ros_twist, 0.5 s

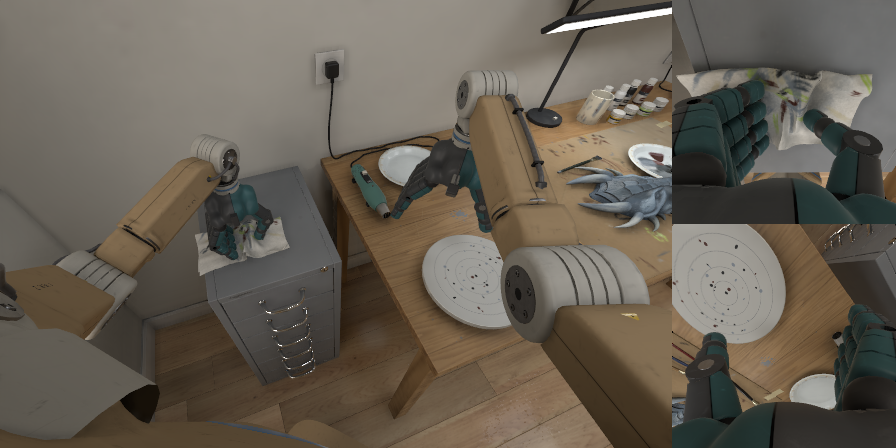R 637 23 166, 0 0 -100, 0 100 0, 156, tips 0 -96 181, 43 93 184, 14 93 184, -14 93 184, -43 93 184. L 474 481 17, 0 0 -100, 71 -71 -1, 50, tips 0 41 179, 43 -35 183, 14 -35 183, -14 -35 183, -43 -35 183. Camera 95 37 678, 60 27 -76, 42 -91 0

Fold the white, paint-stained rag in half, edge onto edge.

right_twist: {linear: {x: 0.000, y: 0.000, z: 0.000}, angular: {x: 0.00, y: 0.00, z: 0.00}}
right_gripper: {position: 0.156}
right_thumb: {thumb_x: 0.000, thumb_y: 0.000, thumb_z: 0.000}
right_index: {index_x: 0.000, index_y: 0.000, index_z: 0.000}
right_middle: {middle_x: 0.000, middle_y: 0.000, middle_z: 0.000}
right_ring: {ring_x: 0.000, ring_y: 0.000, ring_z: 0.000}
right_little: {little_x: 0.000, little_y: 0.000, little_z: 0.000}
left_twist: {linear: {x: -0.009, y: 0.007, z: -0.001}, angular: {x: 0.00, y: 0.00, z: 0.00}}
left_gripper: {position: 0.063}
left_thumb: {thumb_x: 0.000, thumb_y: 0.022, thumb_z: 0.003}
left_index: {index_x: 0.000, index_y: -0.022, index_z: 0.002}
left_middle: {middle_x: 0.000, middle_y: -0.022, middle_z: 0.002}
left_ring: {ring_x: 0.000, ring_y: -0.022, ring_z: 0.002}
left_little: {little_x: 0.000, little_y: -0.022, little_z: 0.002}
